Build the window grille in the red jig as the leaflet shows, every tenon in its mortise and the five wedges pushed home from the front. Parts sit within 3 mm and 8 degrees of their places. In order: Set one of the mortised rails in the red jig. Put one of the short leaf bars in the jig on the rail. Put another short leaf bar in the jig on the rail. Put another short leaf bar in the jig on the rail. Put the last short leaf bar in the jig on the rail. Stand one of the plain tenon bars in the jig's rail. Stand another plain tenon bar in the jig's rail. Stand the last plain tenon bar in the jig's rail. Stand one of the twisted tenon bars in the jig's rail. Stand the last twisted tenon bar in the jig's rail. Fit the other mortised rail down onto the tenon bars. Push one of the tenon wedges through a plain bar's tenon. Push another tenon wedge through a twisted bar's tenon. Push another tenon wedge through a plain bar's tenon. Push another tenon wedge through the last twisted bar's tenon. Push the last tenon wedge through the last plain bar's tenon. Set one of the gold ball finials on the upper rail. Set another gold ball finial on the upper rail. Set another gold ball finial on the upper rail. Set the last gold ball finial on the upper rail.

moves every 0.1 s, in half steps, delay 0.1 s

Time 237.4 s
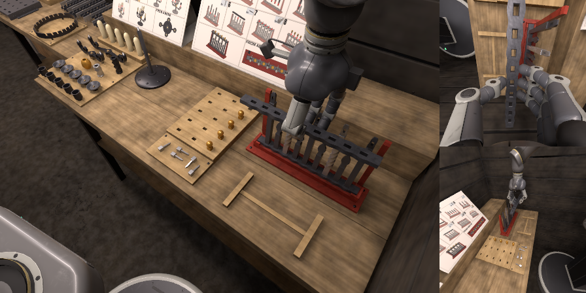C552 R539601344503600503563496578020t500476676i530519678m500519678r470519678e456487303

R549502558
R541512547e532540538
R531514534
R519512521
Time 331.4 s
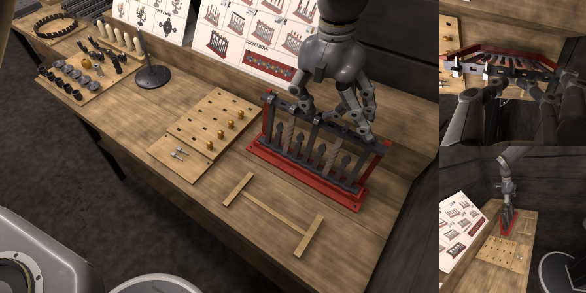C552 R549606356507600498584493446015t500480676i530595676m500518678r470608671e461500319

R449482483500524503500t500498501i500521488r500511492
R430494475500532503500i500515490r500507495
R420502481501536502500i500513490r500505496
R420508488500538500500t500499500r500505495
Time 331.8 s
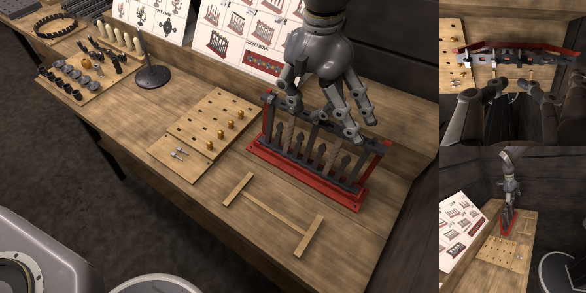C552 R539602352505600497574495433018t500479676i530617664m500520678r470617664e453493315

R423518499498538501500r500506495
R426524509500536503500r500505496
R427532516500536503500i500501499
R427536520500538503500i500501499r500504496
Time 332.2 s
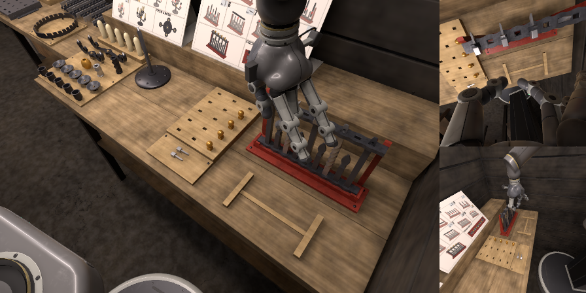C552 R522605351504600497552496415019t500478676i530624658m500520678r470621661e442489314

R424540526500538503500
R424538526501536502500
R424538526500536500500r500505496
R427538526500538500500r500503497
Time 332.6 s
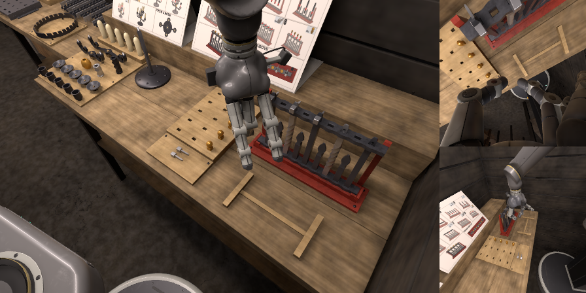C552 R505614356501600497525496403019t500478676i530624657m500520678r470621660e433489318

R426540529501536502500r500504496
R425540527501536502500r500501499
R425538524503536500500
R424536523503538500500
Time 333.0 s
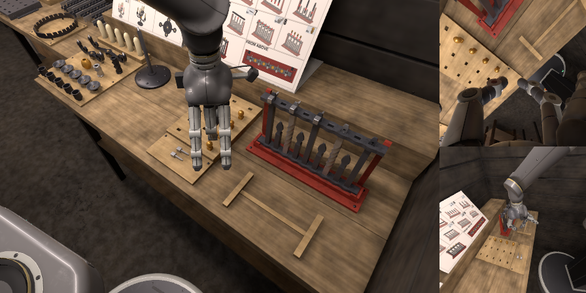C552 R491621361500600497500497400019t500478676i530624657m500520678r470624657e424492322

R425536524501538502500
R427538523501536502500
R428540525503536500500
R430544524502536499500
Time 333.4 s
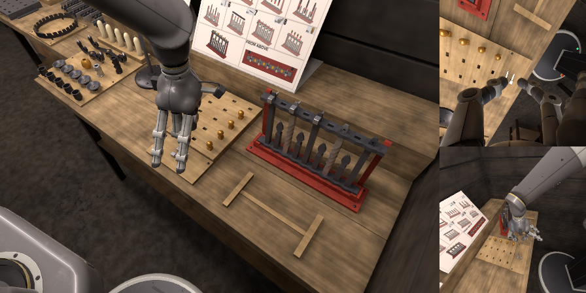C552 R472631367499600498468498405019t500478676i530624657m500520678r470625657e413495326

R439558519500530500500
R453568514501524502500
R473562508501514502500
R491550502
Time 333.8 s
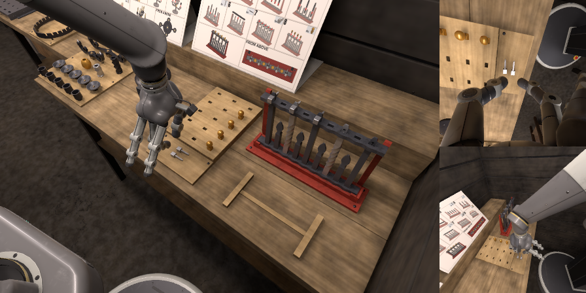C552 R459643371499600499446498416019t500478676i530624657m500520678r470625657e404503333

R499532498
R502516499
R500506500
hold
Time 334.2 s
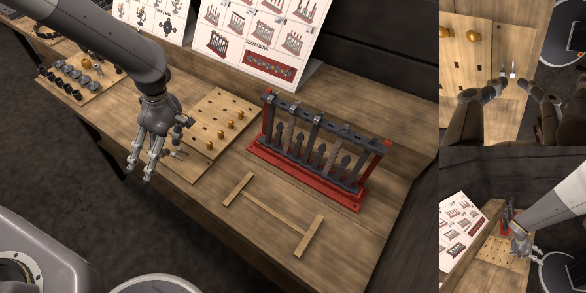C552 R457651371499600499444498417019t500478676i530624657m500520678r470625657e405507337

hold
hold
R493510490502502499500
R487520483500504497500
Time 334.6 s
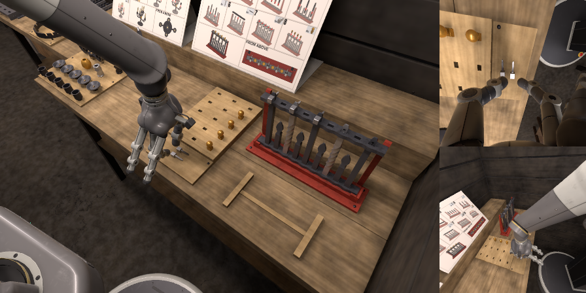C552 R457652371499600499444499417019t500478676i530624657m500520678r470625657e405508337

R489522486500504497500
R494520492
R493514490
R492508486
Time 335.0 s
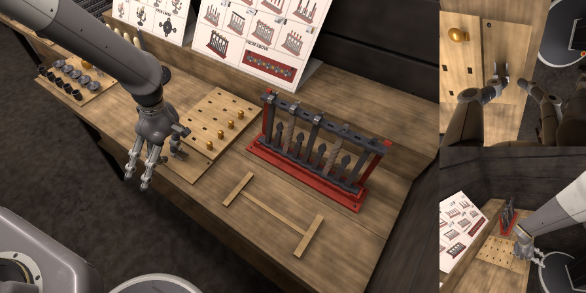C552 R455656369500600500442500418019t500478676i530624657m500520678r470625657e404509338

R489506483
R488506484
R488506484
R488506484
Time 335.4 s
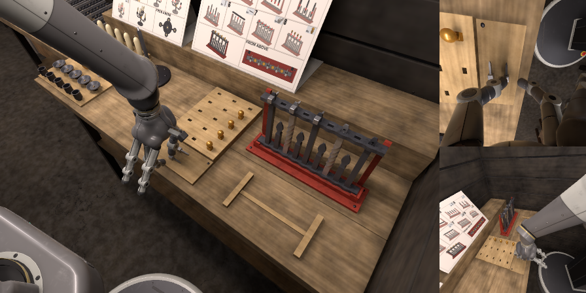C552 R453656366501600501442501418019t500477676i530624657m500520678r470625657e404508336

R494502492
R501498502
R505494509
R508492514t500501501
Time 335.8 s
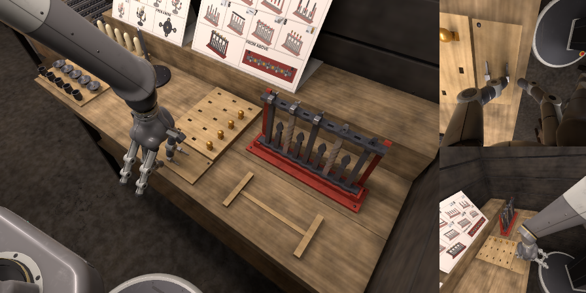C552 R453656365500600500442500418019t500478676i530624657m500520678r470625657e403507336

R507492512
R506494508
Rt500500499
Rt500500499
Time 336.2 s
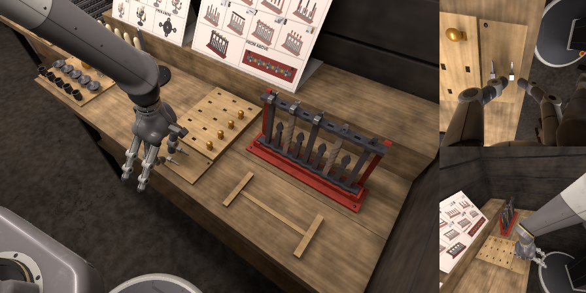C552 R454654367500600500442500418018t500478676i530624657m500520678r470625657e403507336

hold
hold
R500508500
R500518500501498502500
R500520500
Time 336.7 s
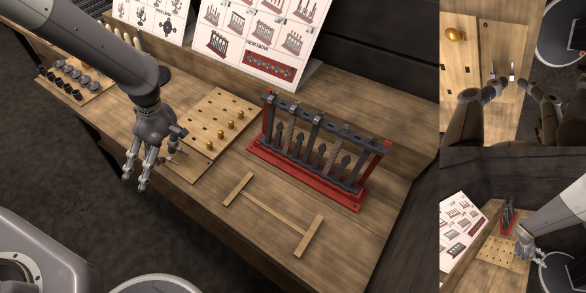C552 R454656367500600500443500418018t500478676i530624657m500520678r470625657e403508336

R502516499t500503500m500496500
R500510500t500504500m500495500
R500506500m500495500
Rt500504500m500495500
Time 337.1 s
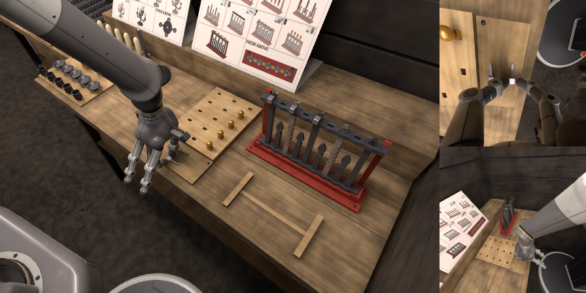C552 R454659368499600500443500418012t500481675i530624657m500516678r470625657e405510338

R499504498t500504500m500495500
R499504498498500501500t500499500m500499499
Rt500502499i500498502m500495498r500498502
Rt500505498i500493506m500491496r500493506
Rt500506498m500490496
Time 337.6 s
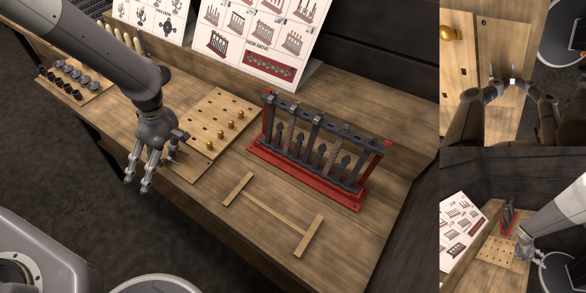C552 R454659368499600500443500418010t500482676i530624657m500515678r470625657e405510339

R499502498i500492506r500492506
R499492498i500492506r500492506
R500476497i500492506r500492506
R503452500i500492505r500492505
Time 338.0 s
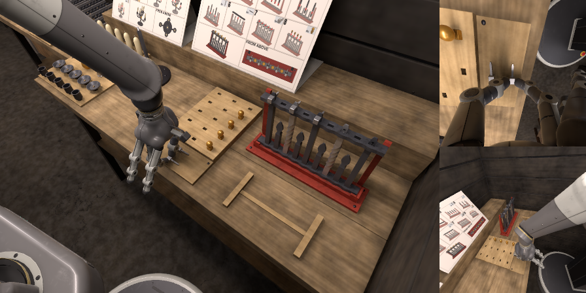C552 R454658368499600500443499418008t500482675i530617663m500513678r470617664e405509338

R507432502i500492505r500492505
R518418497500494500500i500492505r500492505
R530416487500486500500i500492505r500492505
R550434474497476500500i500492505r500492504
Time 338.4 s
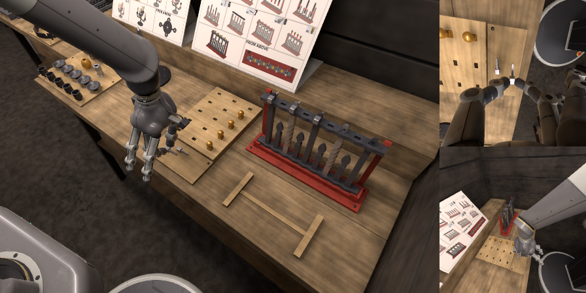C552 R456644367499600500445500417008t500482675i530606671m500513678r470606671e403501331

R566458464497468500500
R575472463500464500500
R578474463500464500500i500499500r500496502
R575474463499464498500
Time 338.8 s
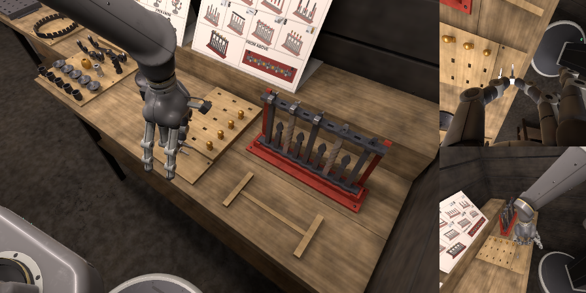C552 R469633361499600500465500406008t500482675i530599675m500513678r470598675e412493324

R573476464499464498500
R575474463500464500500i500498501
R576474461500464500500
R576474461499464498500
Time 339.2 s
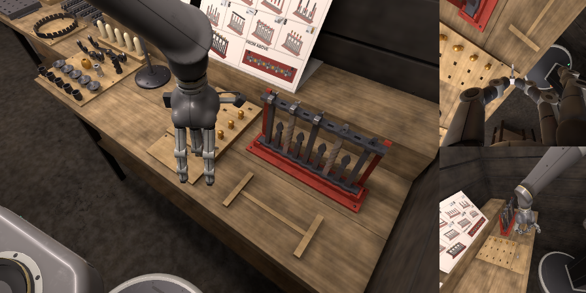C552 R486627353500600500493500400008t500482675i530598675m500513678r470595676e424489319

R575476463499464498500
R575476463500464500500
R578476463500464500500
R576474461499464498500
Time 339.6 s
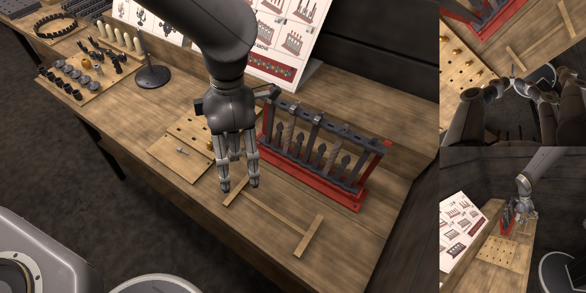C552 R503622345500600500521500402008t500482675i530596676m500513678r470595677e435488315

R573474464499464498500
R572474462500464500500
R575474460500464500500
R576476461500464500500
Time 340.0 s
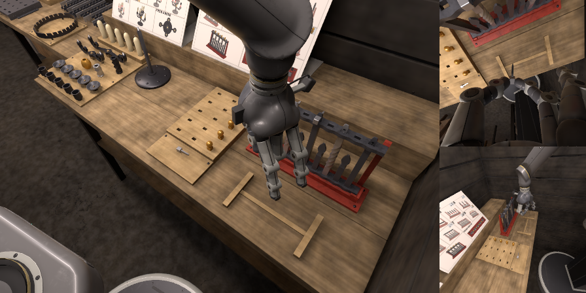C552 R519616337500600499547499412008t500482675i530596676m500513678r470595677e445487311

R576476467500464500500
R581476478499466498500
R585478490500468497500
R581486513502478499500
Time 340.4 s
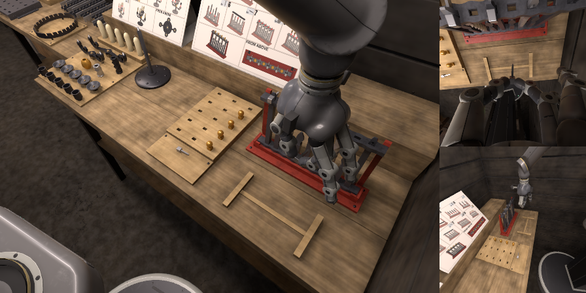C552 R537611330501600499570499428008t500482675i530596676m500513678r470595677e455489308

R571494536500488500500
R553500543499494498500
R534502537
R520500523
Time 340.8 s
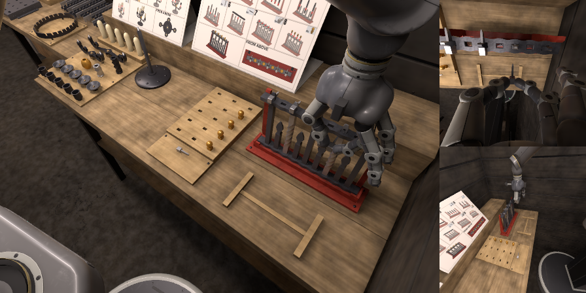C552 R552609336501600499578499437008t500482675i530596676m500513678r470595677e465497312

R511498511
R505500506
hold
hold
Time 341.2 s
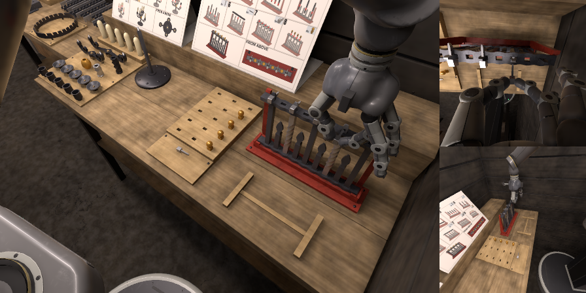C552 R555609339501600499578498437008t500482675i530596676m500513678r470595677e468500314

hold
R500502500504500499500
R502506499512502499500
R503506498512502499500
